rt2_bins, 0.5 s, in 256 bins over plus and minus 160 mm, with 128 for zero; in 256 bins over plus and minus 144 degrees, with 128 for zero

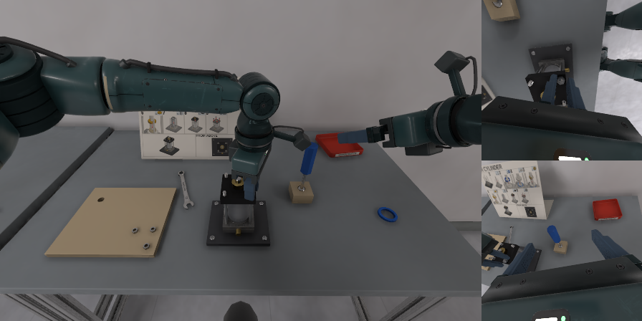R 484 -257 280, 77 28 -57, 34 -94 0, 110. L 437 -24 163, 0 0 -100, -94 34 0, 20. Base. Head 0 38. Camera 116 0 496, 79 0 -62, 0 -100 0

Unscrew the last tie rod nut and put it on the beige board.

0 128 128 128 128 128 128 0 128 128 128 128 128 83 208 128 128 128 128 128
